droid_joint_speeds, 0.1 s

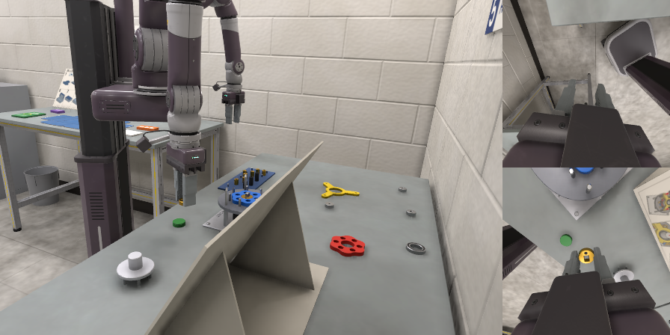R joints 68 16 54 114 4 -5 -102, 142 -395 95, 0 -1 -100, 51 -86 1, 29. L joints 31 10 49 111 -1 12 -74, 288 324 145, -1 0 -100, -70 -71 1, 40. Torso joints 794. Base. Camera 202 -1127 409, 11 94 -31, 99 -10 4

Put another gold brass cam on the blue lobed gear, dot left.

[-0.95, -0.23, -0.52, 0.40, 0.24, 0.32, 0.03, 1.00, 0.00, 0.00, 0.00, 0.00, 0.00, 0.00, 0.01, 0.58, 0.000, 0.000, 0.000, 0.00]
